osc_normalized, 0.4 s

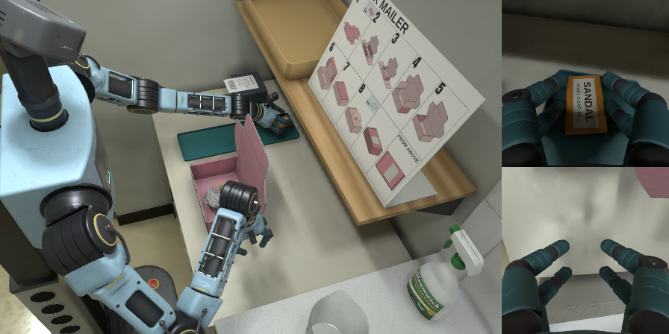R 420 -158 937, 18 2 -98, 98 7 18, 34, tips 18 -25 131, 19 25 131, -19 25 131, -19 -25 131. L 710 328 834, 80 14 -59, 17 -99 0, 36, tips 19 26 131, 19 -27 131, -19 -32 131, -19 31 131. Base. Camera 201 -649 1906, 24 58 -78, 95 -32 6

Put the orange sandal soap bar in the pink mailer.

[0.000, 0.000, 0.000, 0.000, 0.000, 0.000, 0.38, 0.000, 0.000, 0.000, 0.000, 0.000, 0.000, 0.000, 0.000, 0.000, 0.000, 0.000, 0.000, 0.000, 0.000, 0.000, 0.000, 0.000, 0.000, 0.60, 0.000, -0.030, 0.000, 0.000, 0.033, 0.000, 0.000, 0.000, 0.000, 0.000, -0.002, 0.003, 0.000, 0.000, 0.000]
